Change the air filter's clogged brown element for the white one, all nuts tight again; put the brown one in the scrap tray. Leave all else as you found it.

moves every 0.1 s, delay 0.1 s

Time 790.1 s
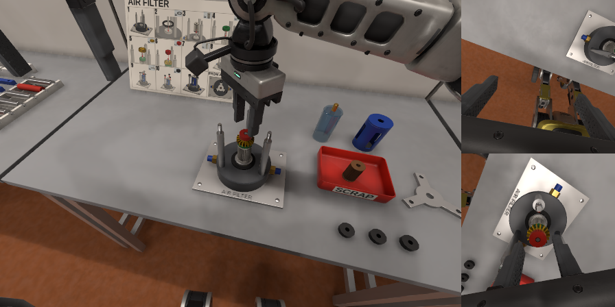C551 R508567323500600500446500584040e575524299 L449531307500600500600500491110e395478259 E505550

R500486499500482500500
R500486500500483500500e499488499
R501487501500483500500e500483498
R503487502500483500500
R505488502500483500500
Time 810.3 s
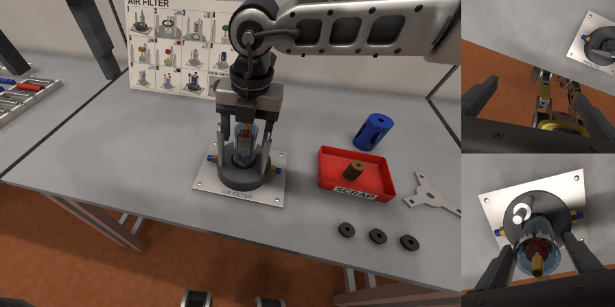C550 R511577325500600500597500478073e578515300 L452530309500600500600500492110e398478261 E505550

R500482501
R499477500
R499473499
R501466499
R505462500
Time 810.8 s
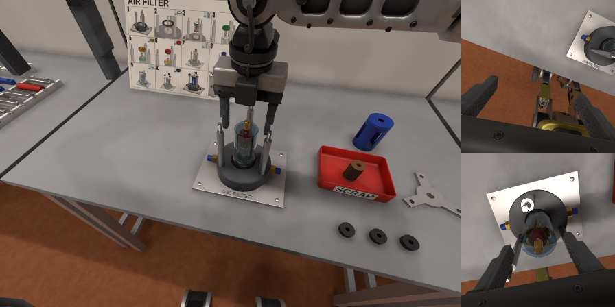C550 R510568325500600500597500478073e578510299 L452530309500600500600500492110e398478261 E505550

R516468504
R529478509
R540491513
R545499514
R547502514e530504487
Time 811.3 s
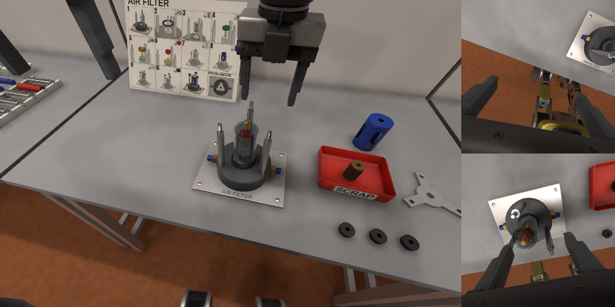C550 R522553328499600500597500477073e586505295 L452530309500600500600500492110e398478261 E505550

R547502514
R548502513
R548503512
R547504511
R546506511
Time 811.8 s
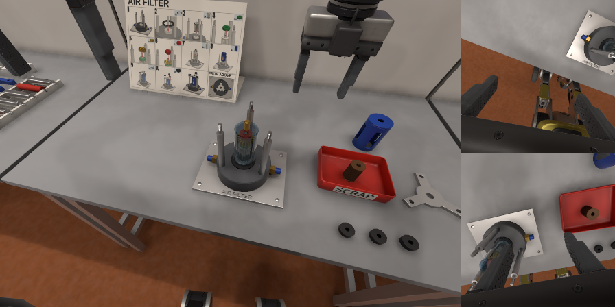C551 R543554333499600500597501477073e598509285 L449531307500600500600500491110e395478259 E505550

R545505512
R545504513e513503489
R546504514
R547504514
R547504514
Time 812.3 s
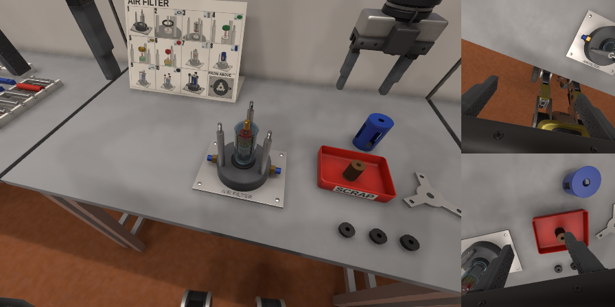C550 R572556342499600500597501478073e609512281 L452530309500600500600500492110e398478261 E505550

R545507513
R541514511
R536522510
R526528507
R516531503
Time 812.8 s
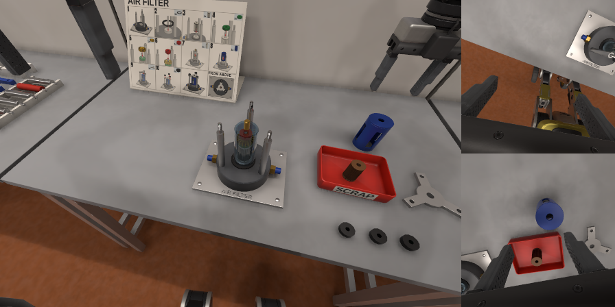C550 R595562349499600500597501478073e612516280 L452530309500600500600500492110e398478261 E505550

R508529501
R504526500
R501522500
R499517500
R499509500
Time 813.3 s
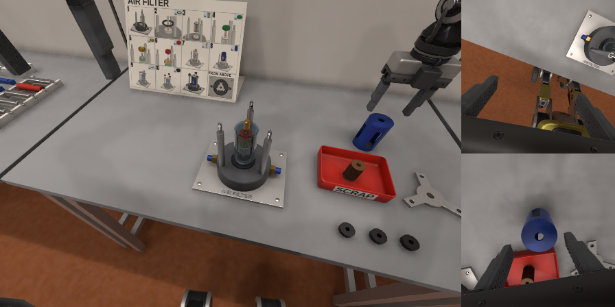C550 R600577350500600500597500478073e614522279 L452530309500600500600500492110e398478261 E505550

hold
R500500500
hold
R500501500
R501504500
R501508500e500499500
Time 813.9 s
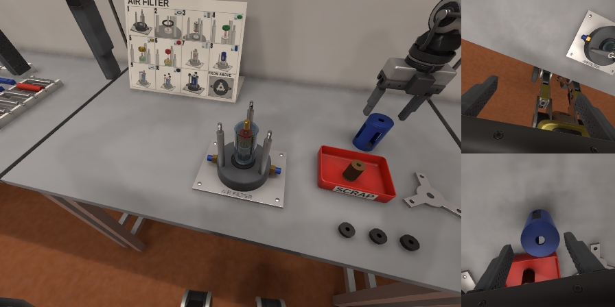C550 R600580350500600500597500478073e614523279 L452530309500600500600500492110e398478261 E505550

R501513500
R500516500
R500519498
R501517498
R501512499
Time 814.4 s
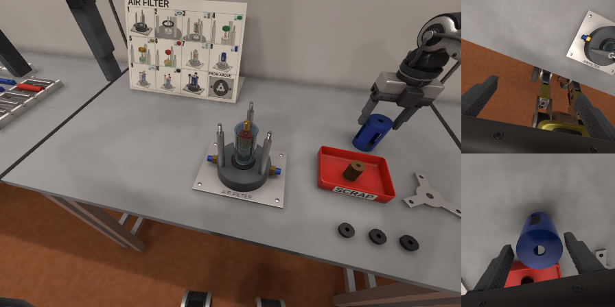C551 R598588347500600500597500477073e612526277 L449531307500600500600500491110e395478259 E505550

R501508500
hold
R500501500
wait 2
R500500500500500500468
hold
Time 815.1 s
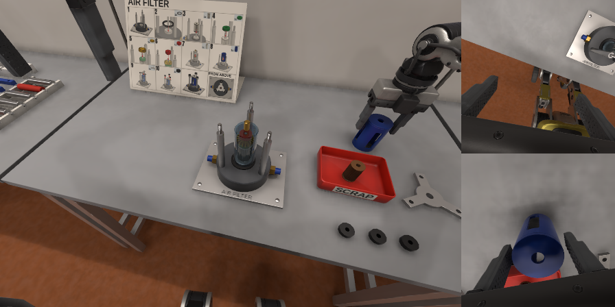C551 R598591347500600500597500477073e612528277 L449531307500600500600500491110e395478259 E505550

hold
hold
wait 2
R500496500
R500493499
R500490500
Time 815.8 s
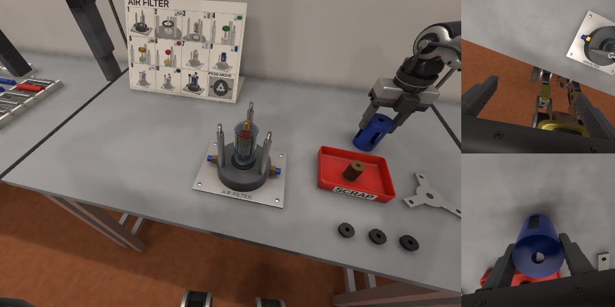C551 R598590347500600500597500477059e612527277 L449531307500600500600500491110e395478259 E505550

R500488500
R499485501
R499484500
R499482500
R500479500
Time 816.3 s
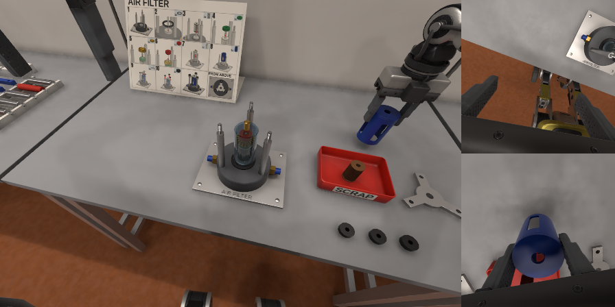C551 R598583347500600500597500477059e612525276 L449531307500600500600500491110e395478259 E505550

R500474500
R499470500
R497467500
R496467499
R493466498
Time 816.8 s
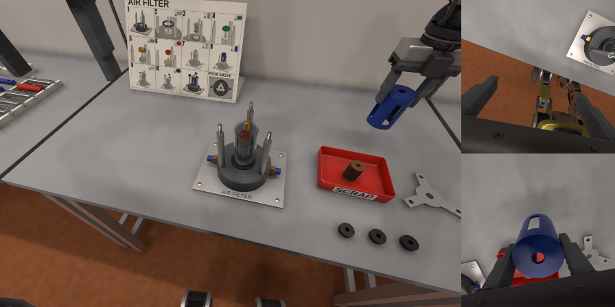C551 R597568347500600500597500477059e612519276 L449531307500600500600500491110e395478259 E505550

R490467497
R486468496
R483470496
R481473495e493485501
R479476495
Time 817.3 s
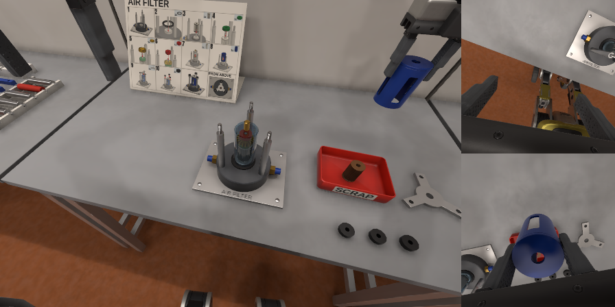C551 R590551345500600500597500477059e609513277 L449531307500600500600500491110e395478259 E505550

R475479493
R471482493
R470487491
R468490491
R468493491
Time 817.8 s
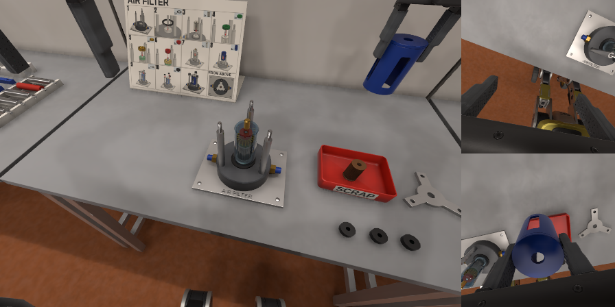C550 R578540343500600500597500477059e608506280 L452530309500600500600500492110e398478261 E505550

R468495491
R467497492
R466499494
R466500494
R466499492e488493507
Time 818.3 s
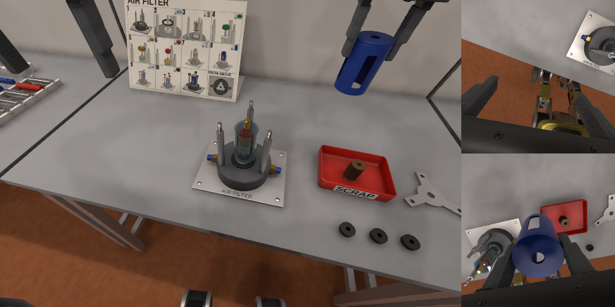C550 R562538339500600500597500478059e603503284 L452530309500600500600500492110e398478261 E505550

R466499490
R466499490
R466499491
R465498491
R466499491
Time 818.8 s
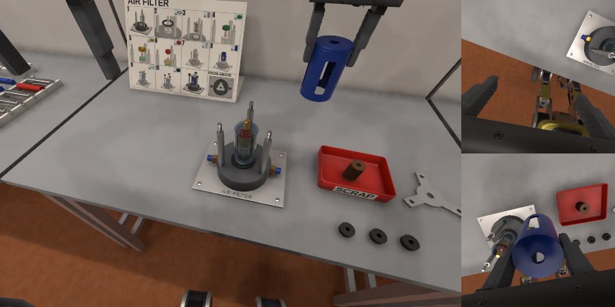C550 R544538334500600500597500477059e596501288 L452530309500600500600500492110e398478261 E505550

R467500491
R467501492
R467501492e479493507
R469500492
R473500493
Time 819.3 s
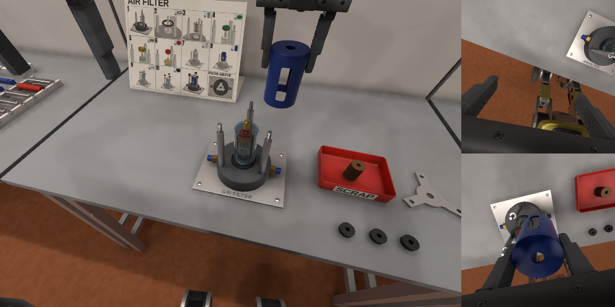C550 R524539329500600500597500478059e585499292 L452530309500600500600500492110e398478261 E505550

R476501494
R479502495
R483504496
R487507496
R492508497
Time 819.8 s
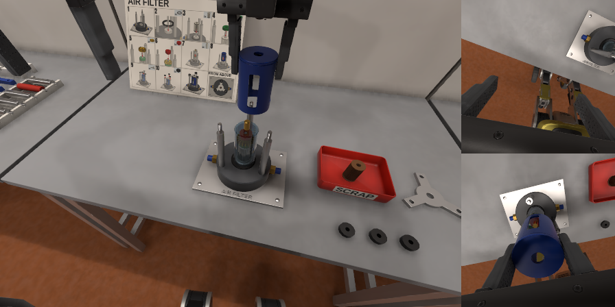C551 R510540324500600500597500477059e574498293 L449531307500600500600500491110e395478259 E505550

R496508499
R499507500
R500507500
R500506500
R501506500
